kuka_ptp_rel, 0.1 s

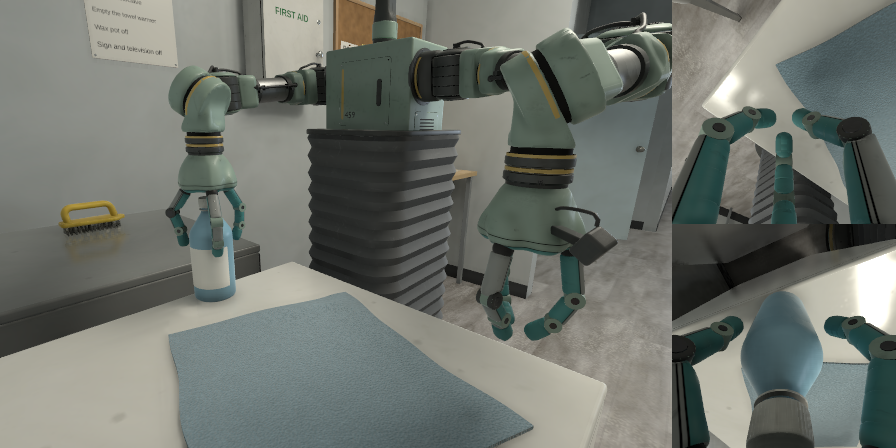R joints 83 -1 -91 60 -128 103 79, 569 48 106, 0 0 -100, -64 77 0, 86, tips 0 -51 146, 44 25 146, -44 25 146. L joints 81 69 -91 79 -121 96 -33, 480 526 100, 0 0 -100, 96 -27 0, 19, tips 0 18 146, 15 -9 146, -15 -9 147. Torso joints 440. Camera 868 627 302, -70 -66 -26, -69 73 1

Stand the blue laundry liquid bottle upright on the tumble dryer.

R: PTP_REL {A1 -0.02, A2 -0.12, A3 -0.01, A4 -0.17, A5 0.01, A6 -0.03, A7 -0.04}
R: GRIP(84.6)
R: SET_thumb({thumb_x 0.0, thumb_y 2.7, thumb_z 0.0})
R: SET_index({index_x -2.6, index_y -1.1, index_z 0.0})
R: SET_middle({middle_x 2.7, middle_y -1.3, middle_z 0.0})
L: PTP_REL {A1 -0.01, A2 -0.02, A3 0.00, A4 -0.05, A5 0.01, A6 -0.01, A7 -0.02}
L: GRIP(19.4)
